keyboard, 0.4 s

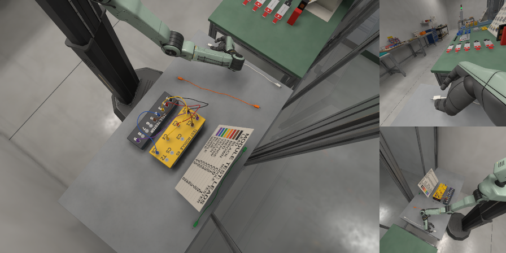R 156 1235 784, -65 66 38, 54 6 84, 16, tips 20 31 148, 20 81 150, 8 53 90, -13 49 80. Base. Camera 1289, 0 98 22, 100 0 0

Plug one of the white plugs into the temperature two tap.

> d6 f11 w6 i1 q1
